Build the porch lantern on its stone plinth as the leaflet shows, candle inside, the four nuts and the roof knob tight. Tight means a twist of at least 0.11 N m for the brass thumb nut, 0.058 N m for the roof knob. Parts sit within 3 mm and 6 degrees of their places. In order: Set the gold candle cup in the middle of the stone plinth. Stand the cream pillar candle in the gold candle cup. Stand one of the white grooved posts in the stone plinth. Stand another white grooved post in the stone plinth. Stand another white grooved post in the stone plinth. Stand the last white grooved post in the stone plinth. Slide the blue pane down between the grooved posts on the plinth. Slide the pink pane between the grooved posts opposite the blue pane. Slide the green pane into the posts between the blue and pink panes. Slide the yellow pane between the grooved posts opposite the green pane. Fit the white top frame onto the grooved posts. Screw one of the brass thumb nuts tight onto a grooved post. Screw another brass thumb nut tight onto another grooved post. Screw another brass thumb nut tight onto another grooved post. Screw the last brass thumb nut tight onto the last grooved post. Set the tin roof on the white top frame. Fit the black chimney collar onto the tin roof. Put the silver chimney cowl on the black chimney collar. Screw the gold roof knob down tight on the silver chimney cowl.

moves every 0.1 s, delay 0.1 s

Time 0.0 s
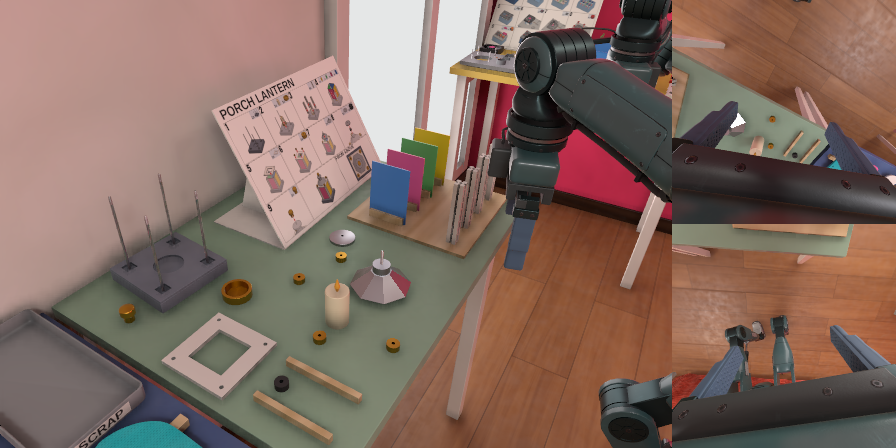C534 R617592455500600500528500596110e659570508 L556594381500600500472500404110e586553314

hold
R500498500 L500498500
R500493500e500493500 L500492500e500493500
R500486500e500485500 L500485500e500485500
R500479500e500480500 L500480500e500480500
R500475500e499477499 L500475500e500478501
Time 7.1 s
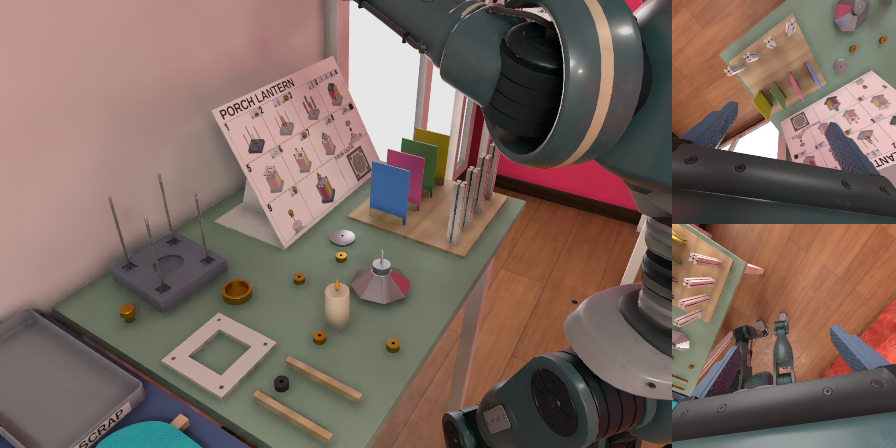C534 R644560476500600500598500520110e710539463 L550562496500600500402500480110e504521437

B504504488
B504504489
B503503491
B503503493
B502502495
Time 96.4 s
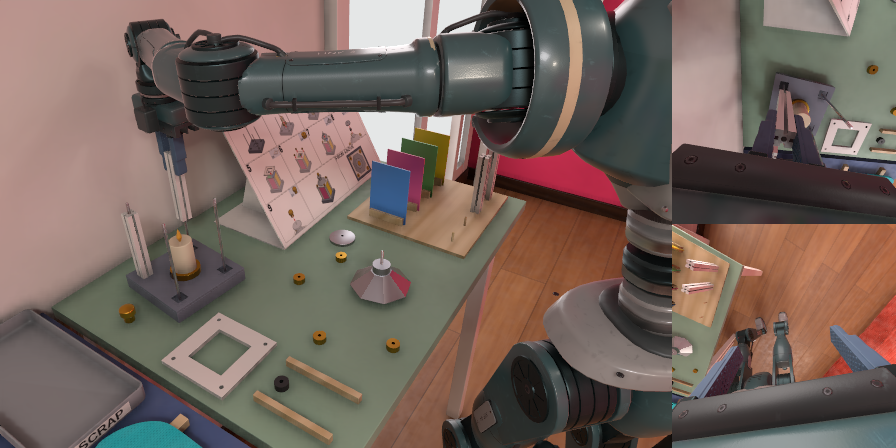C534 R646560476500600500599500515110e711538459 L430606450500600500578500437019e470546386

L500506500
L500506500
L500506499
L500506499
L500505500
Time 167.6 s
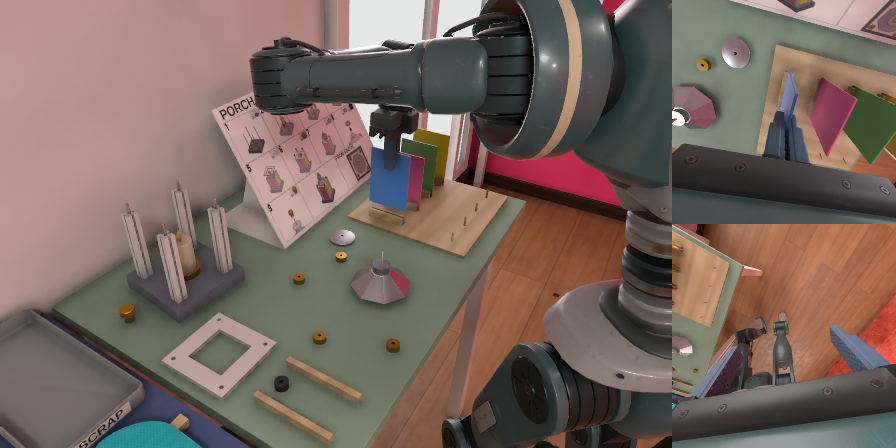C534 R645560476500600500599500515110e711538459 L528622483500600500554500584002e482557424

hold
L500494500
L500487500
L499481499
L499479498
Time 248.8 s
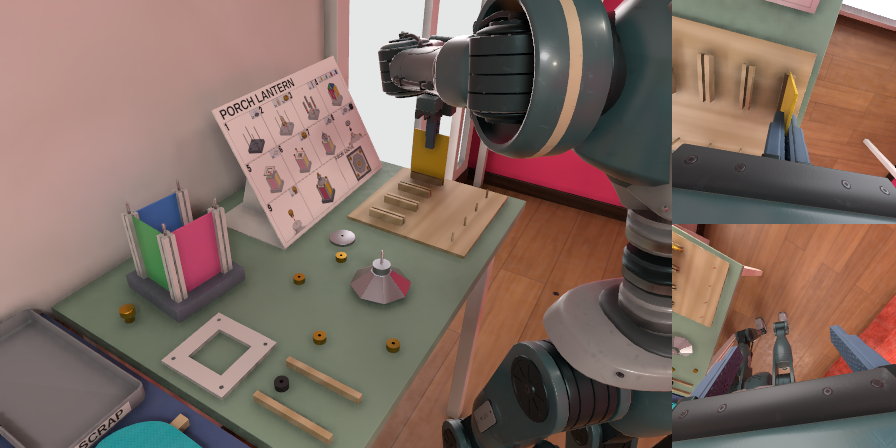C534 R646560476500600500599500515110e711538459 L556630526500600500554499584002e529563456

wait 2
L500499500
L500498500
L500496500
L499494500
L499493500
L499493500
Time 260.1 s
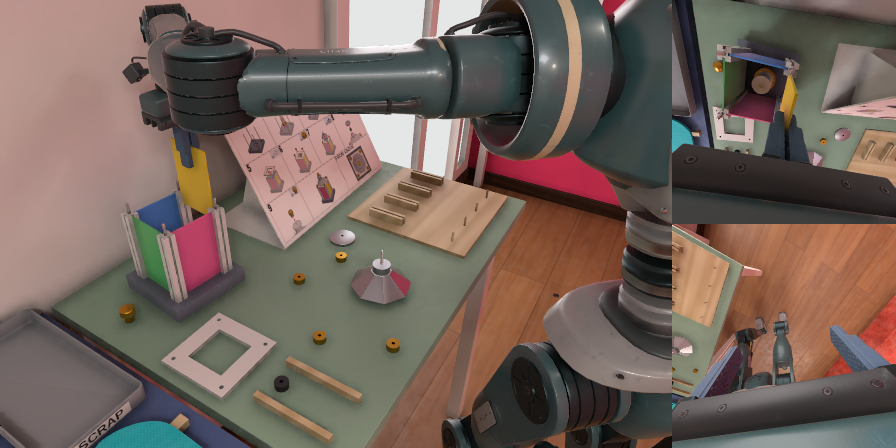C534 R646560476500600500599500515110e711538459 L440599442500600500563500578002e470542373

L501505499
L501505499
L500505499
L500505500
L500505501
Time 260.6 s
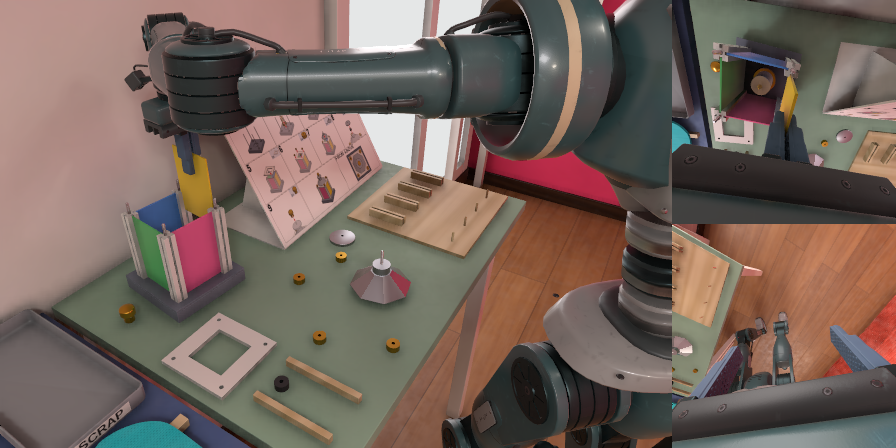C534 R646560476500600500599500515110e711538459 L440602442500600500563500578002e470542373

L500505501
L500506500
L500506499
L500507500
L500507500
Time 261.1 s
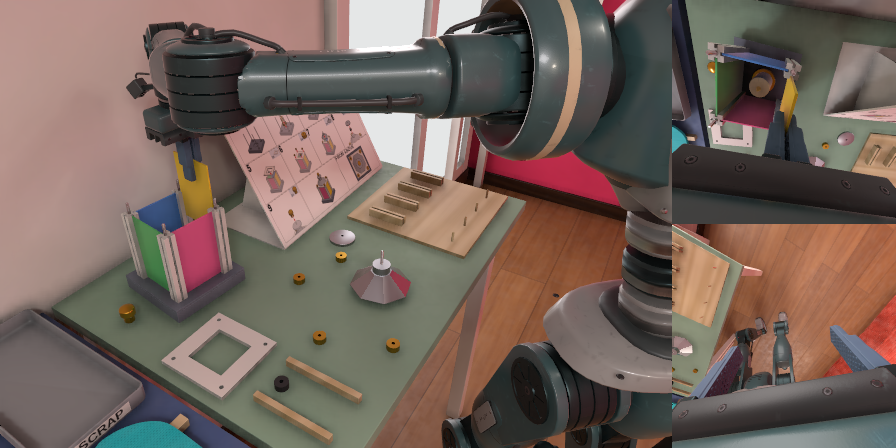C534 R645560476500600500599500515110e711538459 L440605442500600500563500578002e470542373

L500507500
L500506500
L500506500
L500506499
L500507500
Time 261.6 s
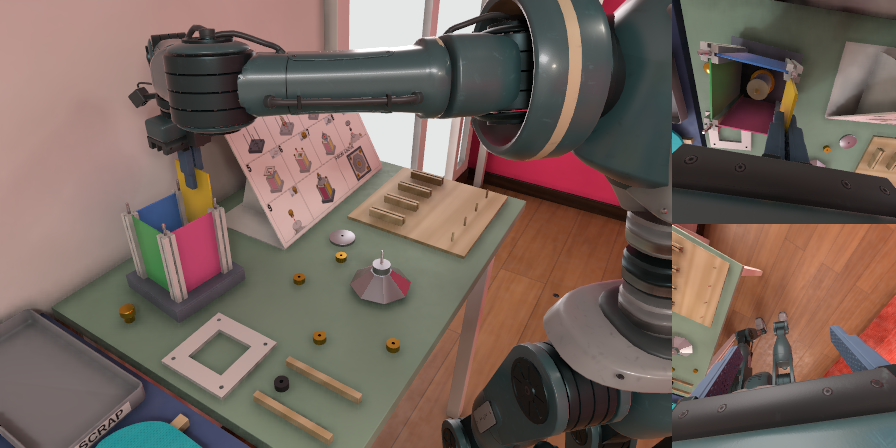C534 R646560476500600500599500515110e711538459 L440609442500600500563500578002e470542374

L500507500
L501507500
L501507500
L500507500
L500507500
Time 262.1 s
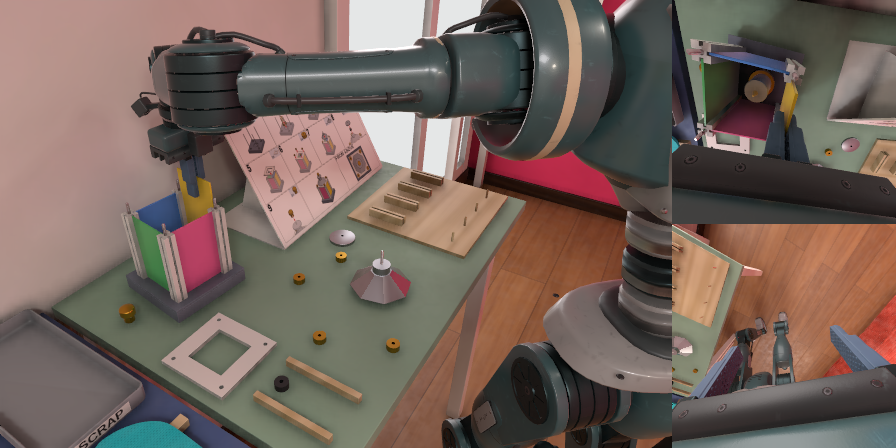C534 R645560476500600500599500515110e711538459 L440613442500600500563500578002e470543374

L500507500
L500507500
L500507500
L500507500
L499506501
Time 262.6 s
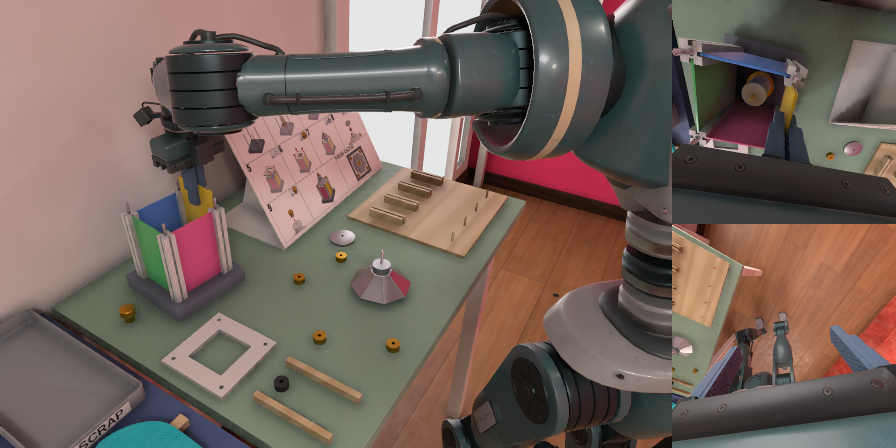C534 R646560476500600500599500515110e711538459 L440617442500600500563500578002e470543375

L499505501
L500505500
L500506499
L500506500
L500505500
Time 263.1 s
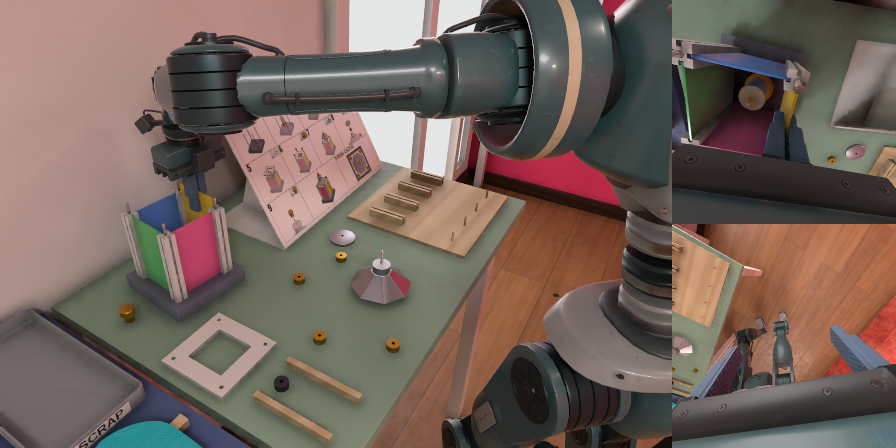C534 R646560476500600500599500515110e711538459 L440621442500600500563500578002e470544376

L500505500
L500504500
L500504500
L500504500
L500504500
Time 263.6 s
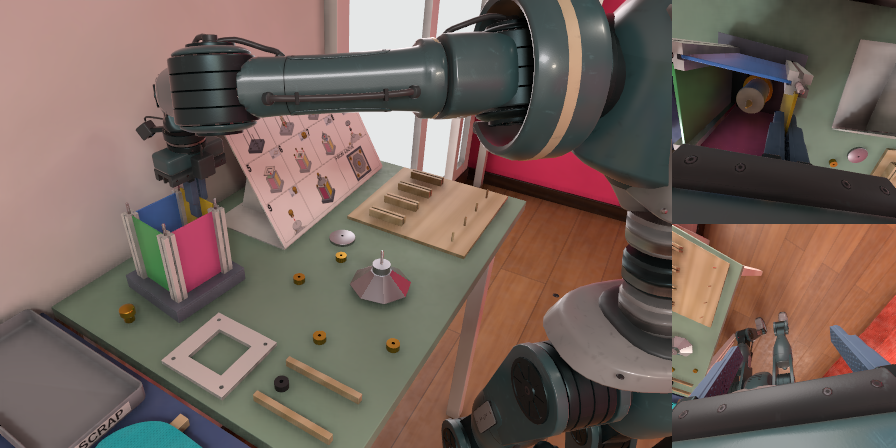C534 R646560476500600500599500515110e711538459 L440623442500600500563500578002e470544377

L500503500
L500502500
L500502500
L500502500
L499502500
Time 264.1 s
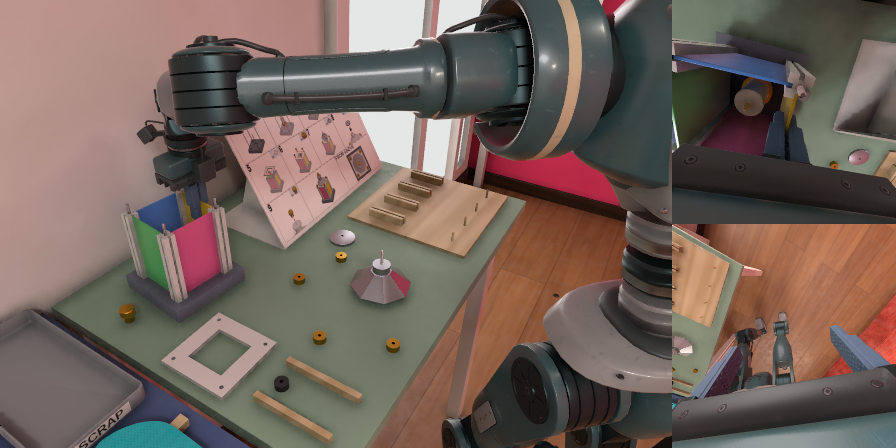C534 R646560476500600500599500515110e711538459 L440625442500600500563500578002e470545377

hold
hold
L500502500
hold
hold
L499502500500500500520
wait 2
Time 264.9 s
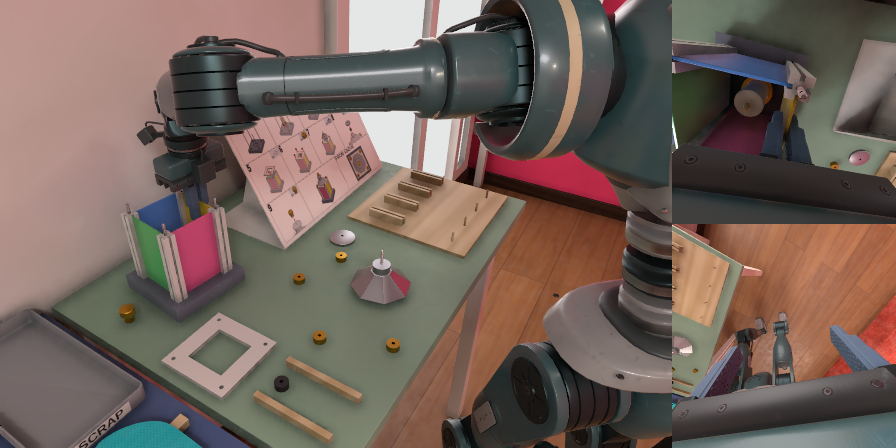C534 R646560476500600500599500515110e711538459 L440626442500600500563500578010e470545378

hold
hold
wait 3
L500498500
L500496500
L501494500
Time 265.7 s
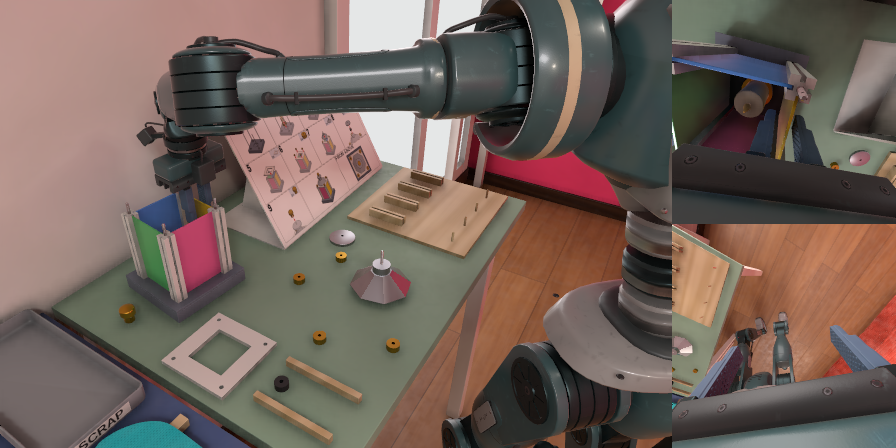C534 R646560476500600500599500515110e711538459 L440625442500600500563500578022e470545378

L501492500
L500490500
L500489500
L500488500
L500487500500500500505
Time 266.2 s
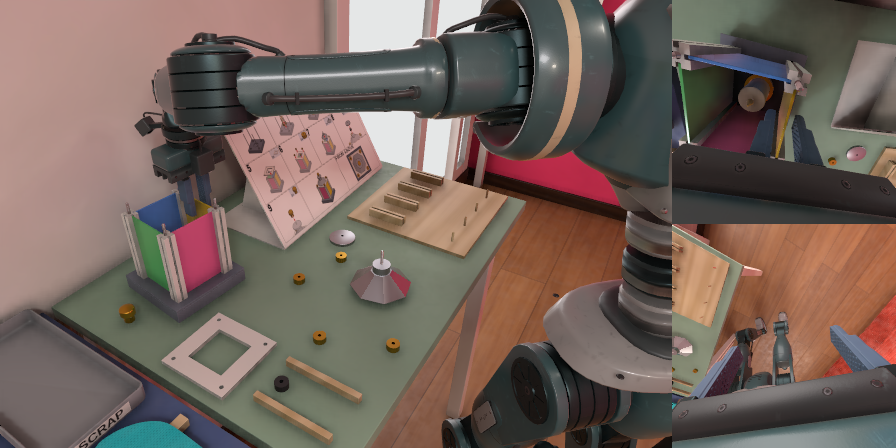C534 R645560476500600500599500515110e711538459 L440621442500600500563500578022e470544376

L500485500
L499484500500500500503
L499482500
L500482500
L500485500
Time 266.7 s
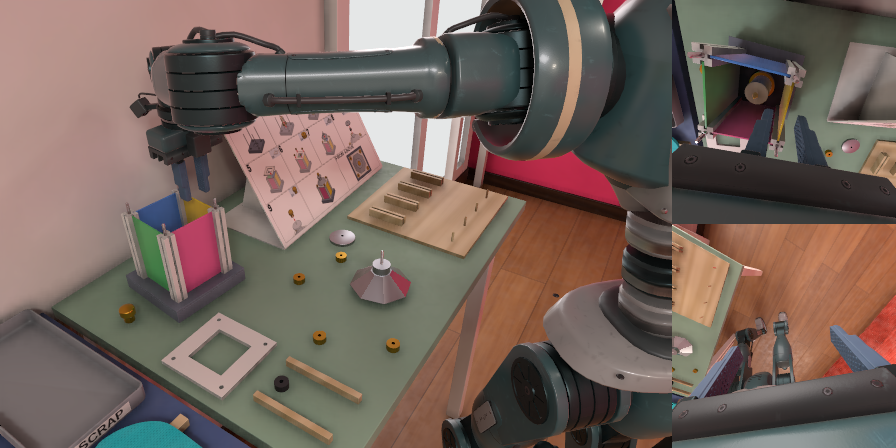C534 R645560476500600500599500515110e711538459 L440612442500600500563500578028e470543374

L500490499
L500495500
L500498500500500500505
hold
hold
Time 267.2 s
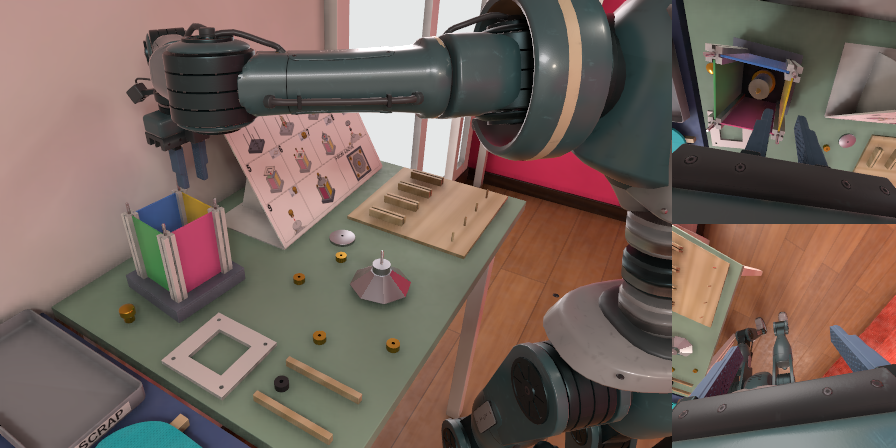C534 R646560476500600500599500515110e711538459 L440607442500600500563500578033e470542374

L500501500500500500497
hold
hold
hold
L504499494
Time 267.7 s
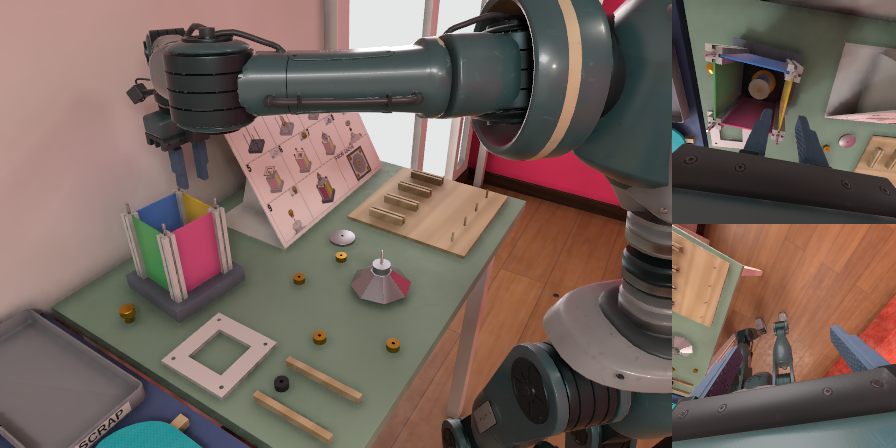C534 R646560476500600500599500515110e711538459 L440607442500600500563500578030e470542373

L509497488
L513495481
L516495477
L517496475
L516496475
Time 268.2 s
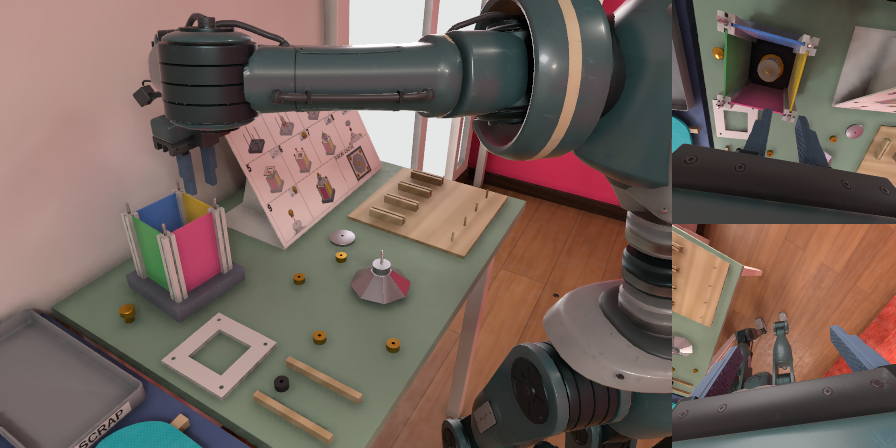C534 R646560476500600500599500515110e711538459 L446605433500600500563500578030e472538365

L513497476e509492477
L511499479e508495480
L510500482
L508500483500501500500
L507501484500503500500
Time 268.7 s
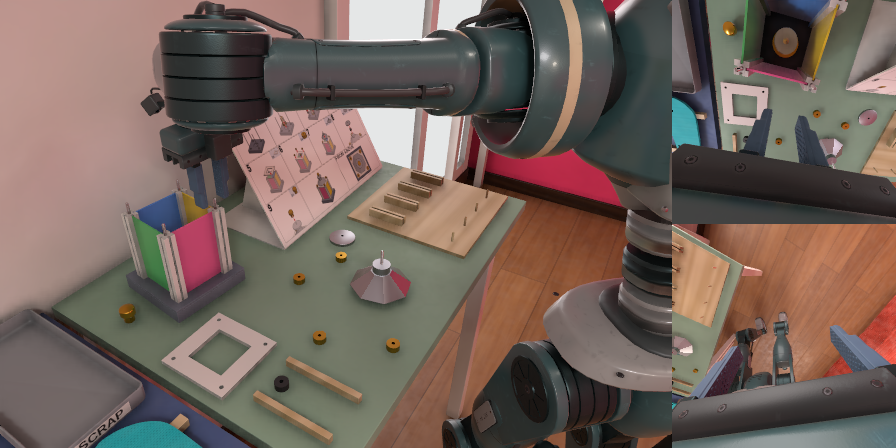C534 R645560476500600500599500515110e711538459 L453604421500600501563500578030e477533352

L507501486500505499505
L507502487499507499500
L506502488499509500500
L505503488500511500500
L504503488500513500500
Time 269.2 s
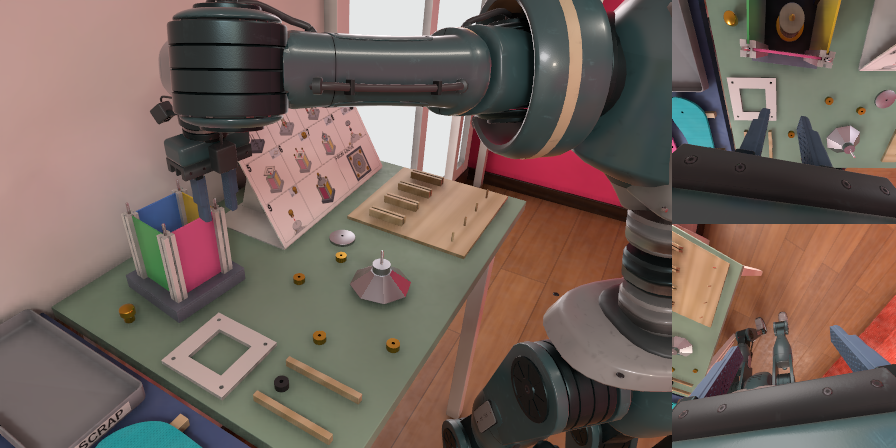C534 R646560476500600500599500515110e711538459 L456605413500600500573500569035e481530346

L504504489500515500500
L503505490500516500503
L503505491500516500500
L503505491500517500504e505501493
L503506491500518500500e505502493
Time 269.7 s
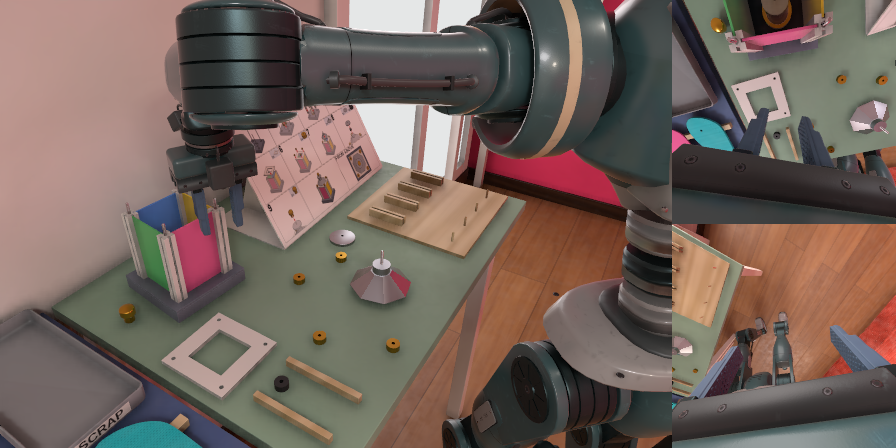C534 R646560476500600500599500515110e711538459 L458608407500600500590500544041e484528341

L503506491500519500500e505500494
L504507490500519500500e504499494
L503507490500519500503
L503507490500518500500
L503508490500517500500
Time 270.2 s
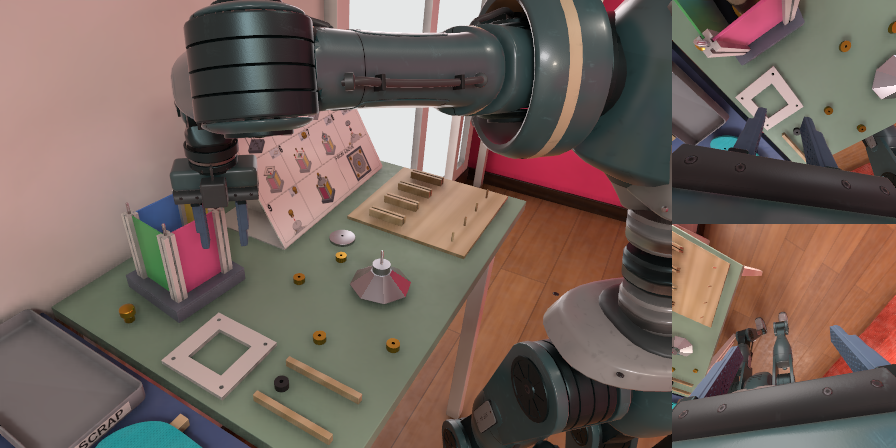C534 R645560476500600500599500515110e711538459 L460612402500600500600500509044e486528338

L503508490500517500500
L503509490500517500500
L504509490500515500500
L504509489500513500505e505501495
L504511488500512500500e505502494
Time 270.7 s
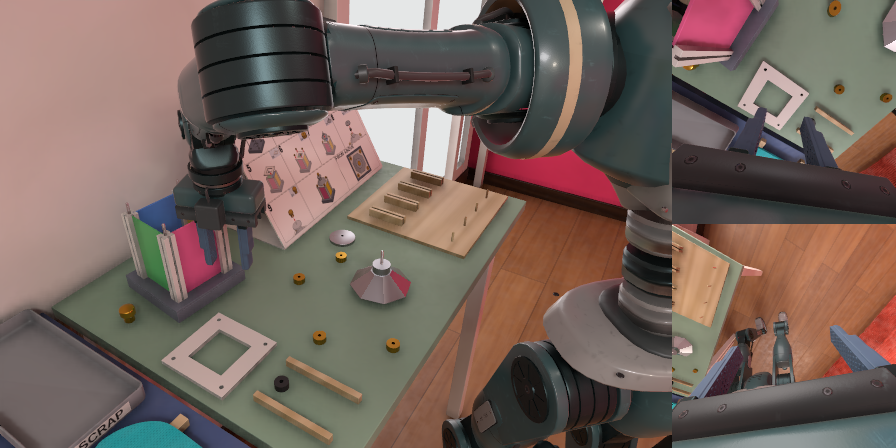C534 R646560476500600500599500515110e711538459 L462616396500600500597500478044e488526335

L504513487500512500500
L504518485500512500497
L504523483500512500500
L503525482500511500500
L503526483500510500500e499505500
